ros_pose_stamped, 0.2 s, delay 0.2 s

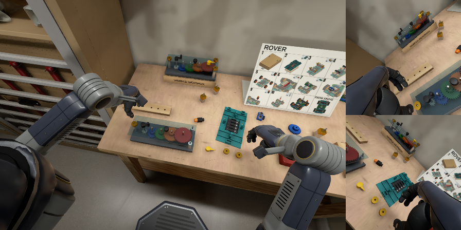R 399 -218 144, 0 0 -100, 97 26 0, 36, tips 15 21 124, 24 72 126, 6 72 125, -10 40 66, -21 39 59. L 434 235 194, -1 0 -100, -100 0 1, 38, tips 15 -20 125, 24 -73 125, 6 -73 126, -10 -40 66, -22 -39 60. Base. Head 12 55. Camera 103 16 685, 56 12 -82, 21 -98 0
right_pose: {position: {x: 0.3985, y: -0.2185, z: 0.1437}, orientation: {x: 0.609, y: 0.793, z: -0.003, w: 0.000}}
right_gripper: {position: 0.0360}
right_thumb: {thumb_x: 0.0149, thumb_y: 0.0211, thumb_z: 0.1243}
right_index: {index_x: 0.0238, index_y: 0.0720, index_z: 0.1255}
right_middle: {middle_x: 0.0058, middle_y: 0.0722, middle_z: 0.1254}
right_ring: {ring_x: -0.0097, ring_y: 0.0401, ring_z: 0.0661}
right_little: {little_x: -0.0209, little_y: 0.0387, little_z: 0.0593}
left_pose: {position: {x: 0.4337, y: 0.2349, z: 0.1936}, orientation: {x: 0.707, y: -0.708, z: -0.001, w: 0.003}}
left_gripper: {position: 0.0377}
left_thumb: {thumb_x: 0.0147, thumb_y: -0.0205, thumb_z: 0.1246}
left_index: {index_x: 0.0239, index_y: -0.0732, index_z: 0.1254}
left_middle: {middle_x: 0.0060, middle_y: -0.0732, middle_z: 0.1255}
left_ring: {ring_x: -0.0099, ring_y: -0.0404, ring_z: 0.0664}
left_little: {little_x: -0.0217, little_y: -0.0393, little_z: 0.0599}
base: {forward: 0.0000, left: 0.0000, turn_left: 0.000}
head: {pan: 0.209, tilt: 0.961}

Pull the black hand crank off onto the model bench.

right_pose: {position: {x: 0.3985, y: -0.2182, z: 0.1436}, orientation: {x: 0.609, y: 0.793, z: -0.003, w: 0.000}}
right_thumb: {thumb_x: 0.0148, thumb_y: 0.0205, thumb_z: 0.1244}
right_index: {index_x: 0.0237, index_y: 0.0718, index_z: 0.1250}
right_ring: {ring_x: -0.0097, ring_y: 0.0401, ring_z: 0.0662}
right_little: {little_x: -0.0207, little_y: 0.0387, little_z: 0.0593}
left_pose: {position: {x: 0.4367, y: 0.2175, z: 0.1498}, orientation: {x: 0.707, y: -0.707, z: 0.000, w: 0.002}}
left_thumb: {thumb_x: 0.0148, thumb_y: -0.0202, thumb_z: 0.1246}
left_index: {index_x: 0.0232, index_y: -0.0732, index_z: 0.1252}
left_middle: {middle_x: 0.0060, middle_y: -0.0738, middle_z: 0.1254}
left_ring: {ring_x: -0.0099, ring_y: -0.0404, ring_z: 0.0665}
left_little: {little_x: -0.0215, little_y: -0.0393, little_z: 0.0600}
base: {forward: 0.0001, left: 0.0000, turn_left: 0.000}
head: {pan: 0.208, tilt: 0.959}
